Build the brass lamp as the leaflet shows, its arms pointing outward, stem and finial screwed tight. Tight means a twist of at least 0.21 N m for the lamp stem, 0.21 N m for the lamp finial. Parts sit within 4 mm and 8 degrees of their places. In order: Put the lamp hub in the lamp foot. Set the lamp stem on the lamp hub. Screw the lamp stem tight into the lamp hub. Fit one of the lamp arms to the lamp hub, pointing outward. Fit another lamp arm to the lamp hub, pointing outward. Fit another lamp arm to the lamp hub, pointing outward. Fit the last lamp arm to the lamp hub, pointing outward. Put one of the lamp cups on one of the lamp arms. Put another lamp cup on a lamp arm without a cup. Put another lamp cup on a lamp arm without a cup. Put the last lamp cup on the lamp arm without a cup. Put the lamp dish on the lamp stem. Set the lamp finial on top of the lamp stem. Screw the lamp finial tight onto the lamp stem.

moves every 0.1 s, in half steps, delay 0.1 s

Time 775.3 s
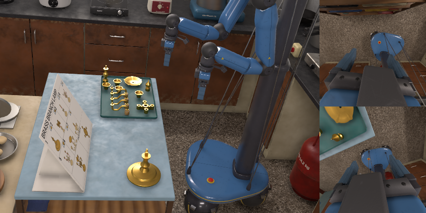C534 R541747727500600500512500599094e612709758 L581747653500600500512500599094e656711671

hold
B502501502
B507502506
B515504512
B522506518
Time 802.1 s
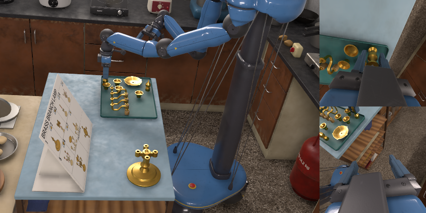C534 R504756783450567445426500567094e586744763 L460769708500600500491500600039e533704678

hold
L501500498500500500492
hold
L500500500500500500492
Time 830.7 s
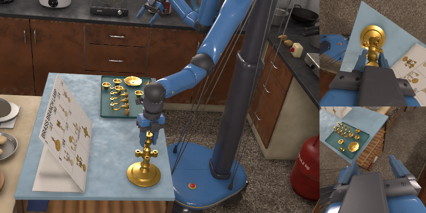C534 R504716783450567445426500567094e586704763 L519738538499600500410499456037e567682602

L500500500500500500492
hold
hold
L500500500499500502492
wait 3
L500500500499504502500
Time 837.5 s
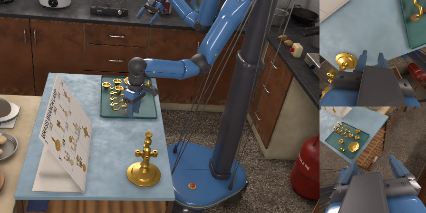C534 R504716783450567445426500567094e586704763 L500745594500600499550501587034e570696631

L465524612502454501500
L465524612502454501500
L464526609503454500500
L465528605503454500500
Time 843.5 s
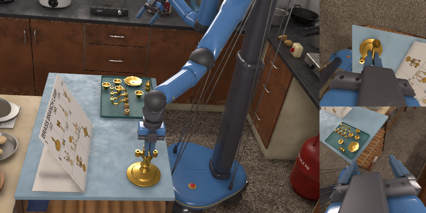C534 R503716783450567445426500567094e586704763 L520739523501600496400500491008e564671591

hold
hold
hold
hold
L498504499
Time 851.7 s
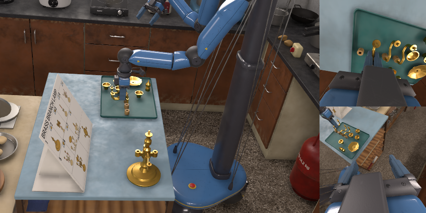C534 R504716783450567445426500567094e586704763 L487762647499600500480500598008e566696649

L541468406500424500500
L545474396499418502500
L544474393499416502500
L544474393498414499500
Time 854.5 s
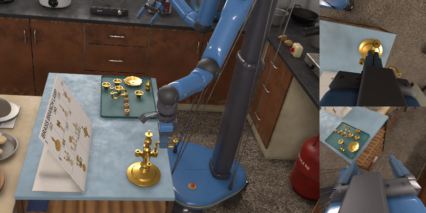C534 R504716783450567445426500567094e586704763 L533741539504600500508500400008e575688606

L502508501
L502510501
L500510500
L500510500
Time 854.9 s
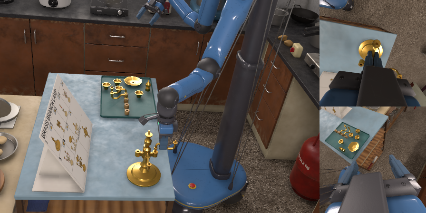C534 R504716783450567445426500567094e586704763 L534743539504600500508500400008e575688606

L500508500
L500510500
L500510500
L500508500
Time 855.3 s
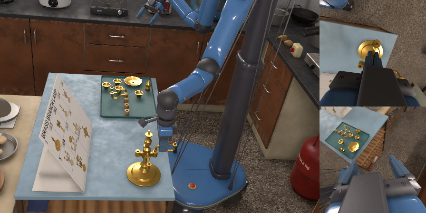C534 R504716783450567445426500567094e586704763 L534746539504600500508500400008e575688606

L500508500
L500508500
L500504500
L500506500500500500522
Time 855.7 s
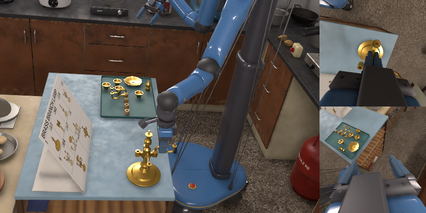C534 R504716783450567445426500567094e586704763 L534747539504600500508500400008e575688606

hold
hold
hold
hold
L500498500
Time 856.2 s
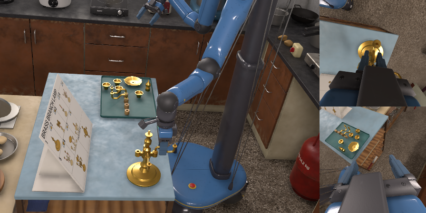C534 R504716783450567445426500567094e586704763 L534748539504600500508500400030e575688606

hold
hold
hold
hold
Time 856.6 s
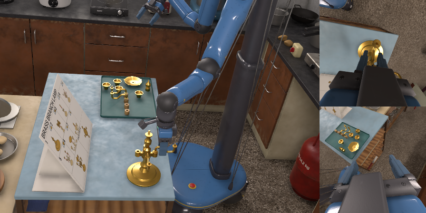C534 R504716783450567445426500567094e586704763 L534748539504600500508500400030e575688606

L499472502499502502500
L496442507497506500500
L489430528497520500500
L480430551496536502500
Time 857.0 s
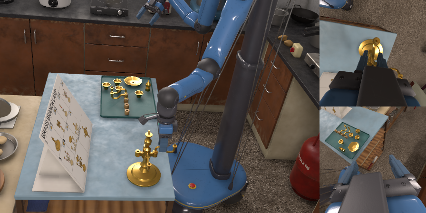C534 R504716783450567445426500567094e586704763 L533741540503600499506498400030e575689607

L470450577499554502500
L462476597500570500500
L457500605498576499500
L457516605500576497500
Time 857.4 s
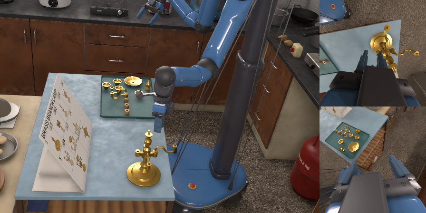C534 R504716783450567445426500567094e586704763 L527731555501600496468496405030e576693617

L459524607503578497500
L459524607504578498500
L460526605504576498500
L460526605503574497500
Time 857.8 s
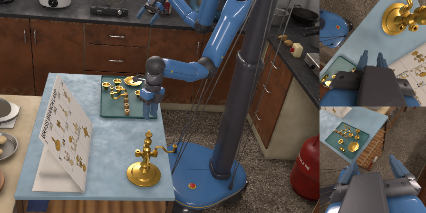C534 R504716783450567445426500567094e586704763 L518735579500600496420497440030e578698629

L460526605503574497500
L457524605503576500500
L457526605503576500500
L460526605504576498500
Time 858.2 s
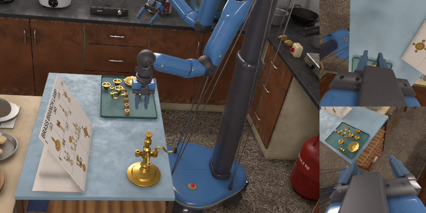C534 R504716783450567445426500567094e586704763 L508740602500600497400500493030e579700638

L461524604504574498500
L458524604503574500500
L458524604502576501500
L458524604501576498500
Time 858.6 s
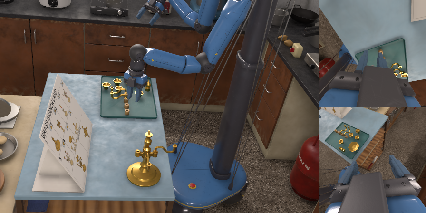C534 R504716783450567445426500567094e586704763 L499746625500600499413501549030e576700643

L458524604501574498500
L458526604503574500500
L461528598503570500500
L465530586502562501500
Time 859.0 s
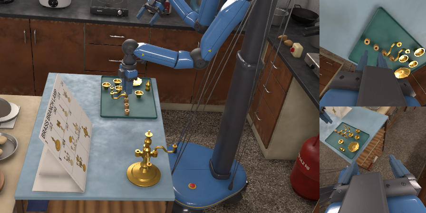C534 R504716783450567445426500567094e586704763 L490752648501600499454501589030e570698649

L476534561502544501500
L487534534500524500500
L494520513502510501500
hold
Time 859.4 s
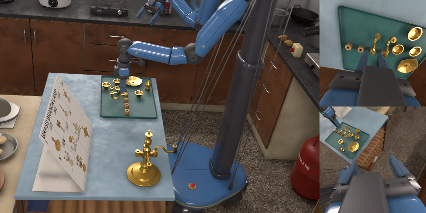C534 R504716783450567445426500567094e586704763 L485759663501600499488501599030e564695654

L501500498
L501500498500500500500
L500502500
L497516500
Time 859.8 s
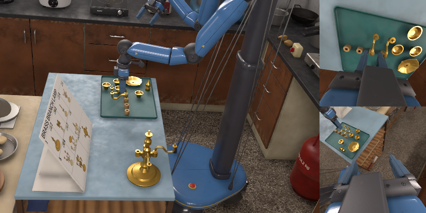C534 R504716783450567445426500567094e586704763 L485760663500600500489500599030e564695654

L497532500
L498538499
L498538499500500500492
L500534500
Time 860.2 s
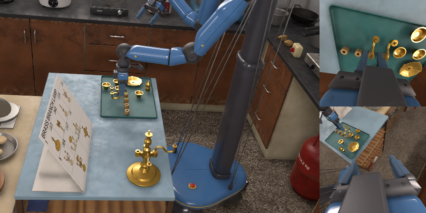C534 R504716783450567445426500567094e586704763 L484766663501600500489500599030e562694654

L501528498
L500516500
L500504500500500500492
hold
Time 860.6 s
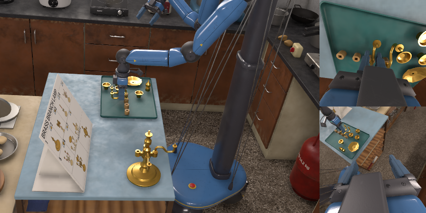C534 R504716783450567445426500567094e586704763 L484773663501600500489500599022e561693654

L500498500502500501494
hold
L500500500500500500497
hold
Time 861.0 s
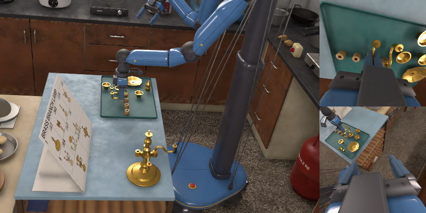C534 R504716783450567445426500567094e586704763 L484772663500600500489500599008e561694654

L500500500500500500497
L500496500
L500474500
L501450496
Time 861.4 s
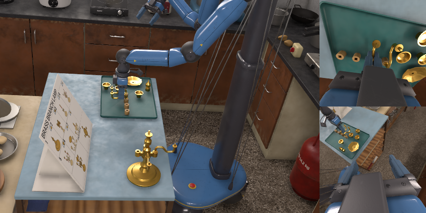C534 R504716783450567445426500567094e586704763 L484772663501600500489500599008e561694654

L505444475
L510448448
L513458417499500502500
L517470394
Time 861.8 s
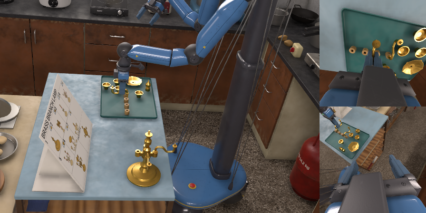C534 R504716784450567445426500567094e586704763 L486760655500600500489500599008e565695652

L519474382
L518474381
L518474381
L518474381499502502500
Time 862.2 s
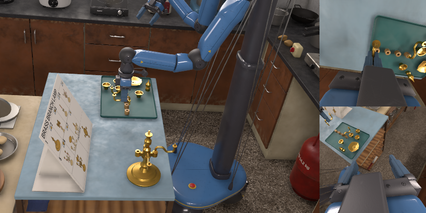C534 R504716783450567445426500567094e586704763 L490754629499600500489500599008e569697644

L518474381
L519474382
L519474382499500502500
L518474381
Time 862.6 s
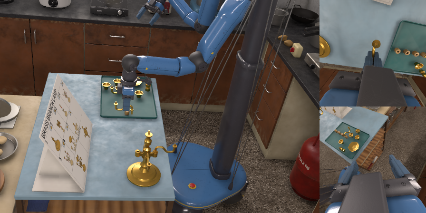C534 R504716783450567445426500567094e586704763 L494748603498600500490500600008e568696636

L518474381
L518474381
L518474381499502502500
L519474382
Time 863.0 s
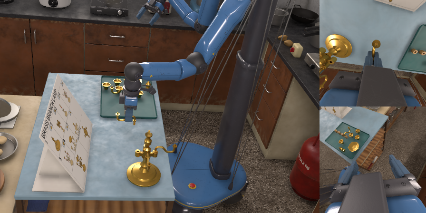C534 R504716783450567445426500567094e586704763 L498743576498600500490500600008e565691624

L519474382
L518474384
L518478389499500502500
L515486400
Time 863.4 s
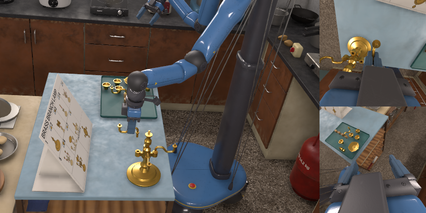C534 R504716783450567445426500567094e586704763 L502738551497600500491499600008e561682609

L512502428
L507516458497500500500
L503514484
L500504497
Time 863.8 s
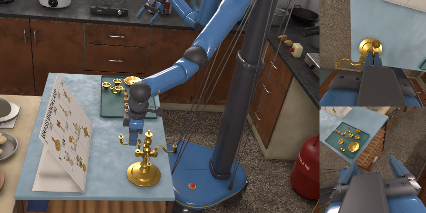C534 R504716783450567445426500567094e586704763 L504739537497600500491500600008e558672597

hold
hold
hold
L497504500
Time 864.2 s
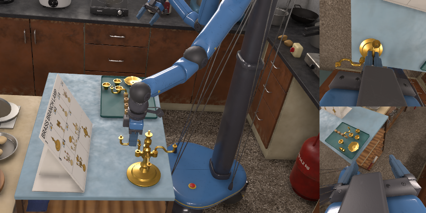C534 R504716783450567445426500567094e586704763 L504739537496600499491501600008e558672597

L496508499
L497508500
L497508500
L499510502502502501500
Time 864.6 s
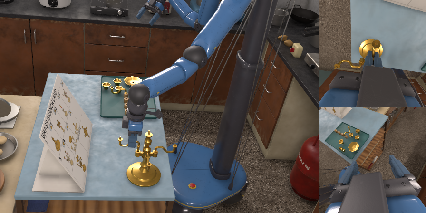C534 R504716783450567445426500567094e586704763 L503741536497600499491500600008e557671597

L500508500
L502510501
L500514500
L499514502
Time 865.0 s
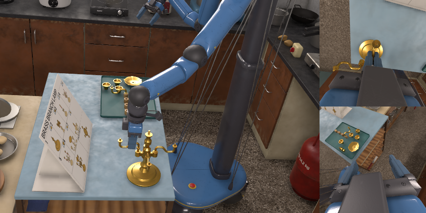C534 R504716783450567445426500567094e586704763 L503743536496600500492500600008e557670596

L499510502
L499508502
L500508500
L500508500
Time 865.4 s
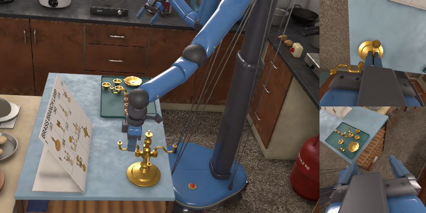C534 R504716783450567445426500567094e586704763 L503746536496600500492500600008e557670595

L500508500
L499506502
L499506502500500500522
hold
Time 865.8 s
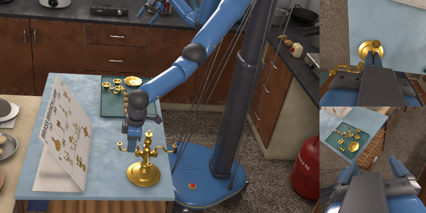C534 R504716784450567445426500567094e586704763 L503747536496600499492500600008e556669595

hold
hold
hold
hold
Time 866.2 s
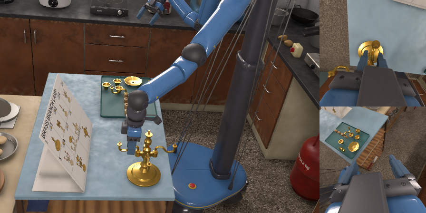C534 R504716783450567445426500567094e586704763 L503748537496600500492500600030e556668595

hold
hold
hold
L500470503
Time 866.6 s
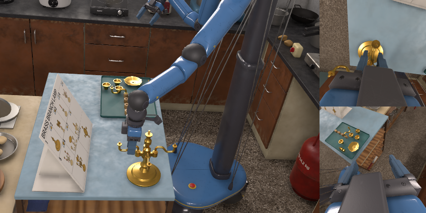C534 R504716783450567445426500567094e586704763 L503748537496600500492500600030e556669595

L499440510
L495426533
L492428562
L488450590
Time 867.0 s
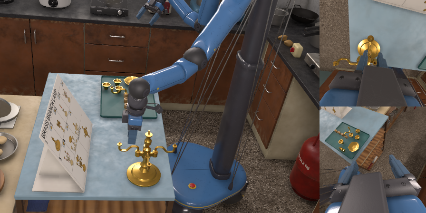C534 R504716783450567445426500567094e586704763 L502735541496600499492500600030e558675600

L484478610501498498492
L482502619
L482516619
L483524618501500498500
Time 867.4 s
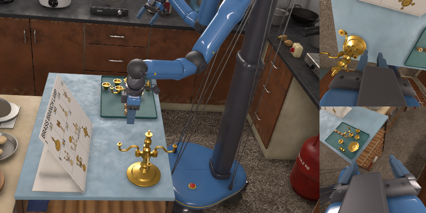C534 R504716783450567445426500567094e586704763 L499731565496600499491500600028e561685614

L483526618501498498492
L482526616501498498491
L482524616
L482524616
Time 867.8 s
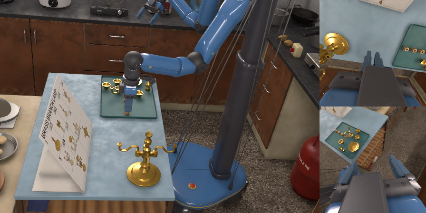C534 R504716783450567445426500567094e586704763 L495737591498600499490500600013e565693627

L483526618501500498500
L482524616
L483524615
L483524615
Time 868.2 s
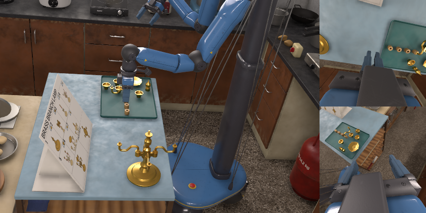C534 R504716783450567445426500567094e586704763 L491742617498600499490501600013e568696638

L483526615501498498500
L482524616
L482524616
L483524615
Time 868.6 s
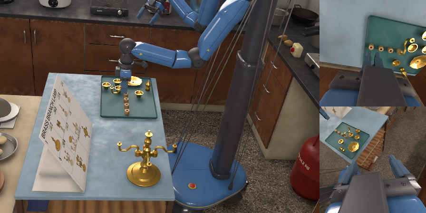C534 R504716783450567445426500567094e586704763 L488748643499600499489501599013e568697647

L483524615
L484526610501498498500
L485530598
L490534570
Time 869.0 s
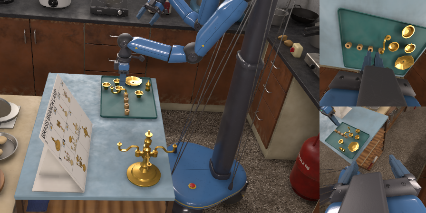C534 R504716783450567445426500567094e586704763 L484754667500600499488501599013e564695655

L493534539
L497522516
hold
hold
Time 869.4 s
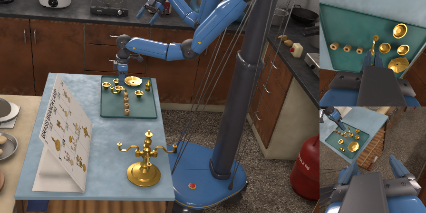C534 R504716783450567445426500567094e586704763 L483760675500600499488501599013e560693659

hold
L500500500
L500504500
L500510500
